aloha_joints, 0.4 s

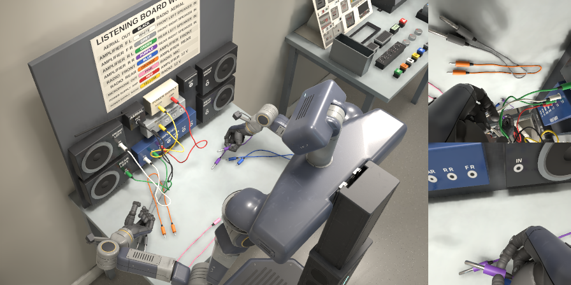R joints 69 23 -76 99 35 -74 49, 469 -156 67, -9 62 -78, 86 -34 -37, 1, tips 17 34 107, 19 56 108, 6 45 62, -10 42 56, -22 42 51. L joints 65 26 -33 73 84 -106 105, 467 270 163, 45 -86 25, 12 34 93, 12, tips 18 -28 106, 18 -67 108, 7 -44 74, -10 -40 66, -21 -39 59. Torso joints 571. Base. Camera -272 718 1571, 42 -45 -79, -71 -70 2
[1.128, 0.461, -0.580, 1.272, 1.461, -1.847, 1.833, 0.13, 0.018, -0.028, 0.106, 0.018, -0.067, 0.108, 0.007, -0.044, 0.074, -0.010, -0.040, 0.066, -0.021, -0.039, 0.059, 1.212, 0.398, -1.329, 1.736, 0.607, -1.290, 0.863, 0.01, 0.017, 0.034, 0.107, 0.019, 0.056, 0.108, 0.006, 0.045, 0.062, -0.010, 0.042, 0.056, -0.022, 0.042, 0.051, 0.571, 0.000, 0.000, 0.000]

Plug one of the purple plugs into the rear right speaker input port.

[1.129, 0.462, -0.580, 1.275, 1.462, -1.848, 1.836, 0.13, 0.018, -0.028, 0.106, 0.018, -0.067, 0.107, 0.007, -0.044, 0.074, -0.010, -0.040, 0.066, -0.021, -0.039, 0.059, 1.111, 0.441, -1.225, 1.719, 0.598, -1.375, 1.182, 0.00, 0.020, 0.051, 0.097, 0.022, 0.038, 0.097, 0.006, 0.045, 0.062, -0.010, 0.042, 0.057, -0.022, 0.042, 0.051, 0.570, 0.000, 0.000, 0.000]
